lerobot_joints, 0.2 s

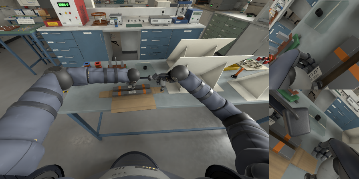R joints 48 40 -46 114 38 -88 45, 552 -173 68, 0 0 -100, 99 11 0, 48, tips 15 15 124, 21 78 126, 4 79 125, -13 79 122, -27 81 109. L joints 86 15 -101 89 -132 77 -96, 596 19 18, -1 11 -99, -100 -5 1, 35, tips 15 -22 125, 21 -72 125, 4 -72 126, -13 -72 122, -27 -74 110. Torso joints 670. Base. Head 0 49. Camera 129 0 518, 66 0 -75, 0 -100 0
{"right_j1.pos": 48.2, "right_j2.pos": 40.3, "right_j3.pos": -45.6, "right_j4.pos": 113.9, "right_j5.pos": 38.2, "right_j6.pos": -88.0, "right_j7.pos": 44.6, "right_grip.pos": 50, "right_thumb_x.pos": 15.3, "right_thumb_y.pos": 15.2, "right_thumb_z.pos": 124.3, "right_index_x.pos": 20.9, "right_index_y.pos": 77.9, "right_index_z.pos": 125.5, "right_middle_x.pos": 4.1, "right_middle_y.pos": 78.7, "right_middle_z.pos": 125.0, "right_ring_x.pos": -12.8, "right_ring_y.pos": 78.7, "right_ring_z.pos": 121.8, "right_little_x.pos": -27.1, "right_little_y.pos": 80.6, "right_little_z.pos": 109.3, "left_j1.pos": 85.6, "left_j2.pos": 15.4, "left_j3.pos": -101.1, "left_j4.pos": 88.8, "left_j5.pos": -132.1, "left_j6.pos": 77.3, "left_j7.pos": -96.4, "left_grip.pos": 36, "left_thumb_x.pos": 14.9, "left_thumb_y.pos": -22.2, "left_thumb_z.pos": 124.5, "left_index_x.pos": 21.2, "left_index_y.pos": -71.6, "left_index_z.pos": 125.2, "left_middle_x.pos": 3.7, "left_middle_y.pos": -71.9, "left_middle_z.pos": 125.8, "left_ring_x.pos": -12.8, "left_ring_y.pos": -72.0, "left_ring_z.pos": 121.8, "left_little_x.pos": -27.3, "left_little_y.pos": -73.9, "left_little_z.pos": 109.6, "t1.pos": 669.7, "forward.pos": 0.0, "left.pos": 0.0, "turn_left.pos": 0.0, "pan.pos": 0.0, "tilt.pos": 48.7}

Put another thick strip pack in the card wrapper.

{"right_j1.pos": 48.2, "right_j2.pos": 40.3, "right_j3.pos": -45.6, "right_j4.pos": 113.9, "right_j5.pos": 38.2, "right_j6.pos": -88.0, "right_j7.pos": 44.6, "right_grip.pos": 50, "right_thumb_x.pos": 15.5, "right_thumb_y.pos": 15.2, "right_thumb_z.pos": 124.3, "right_index_x.pos": 20.7, "right_index_y.pos": 77.5, "right_index_z.pos": 125.6, "right_middle_x.pos": 4.1, "right_middle_y.pos": 78.1, "right_middle_z.pos": 125.2, "right_ring_x.pos": -13.2, "right_ring_y.pos": 79.0, "right_ring_z.pos": 121.9, "right_little_x.pos": -27.1, "right_little_y.pos": 80.8, "right_little_z.pos": 109.3, "left_j1.pos": 85.7, "left_j2.pos": 15.4, "left_j3.pos": -100.1, "left_j4.pos": 87.3, "left_j5.pos": -129.2, "left_j6.pos": 76.9, "left_j7.pos": -98.4, "left_grip.pos": 36, "left_thumb_x.pos": 14.6, "left_thumb_y.pos": -21.9, "left_thumb_z.pos": 124.6, "left_index_x.pos": 21.3, "left_index_y.pos": -71.5, "left_index_z.pos": 125.2, "left_middle_x.pos": 3.7, "left_middle_y.pos": -72.0, "left_middle_z.pos": 125.8, "left_ring_x.pos": -12.7, "left_ring_y.pos": -72.1, "left_ring_z.pos": 121.8, "left_little_x.pos": -27.1, "left_little_y.pos": -73.8, "left_little_z.pos": 109.6, "t1.pos": 669.7, "forward.pos": 0.0, "left.pos": 0.0, "turn_left.pos": 0.0, "pan.pos": 0.0, "tilt.pos": 48.7}
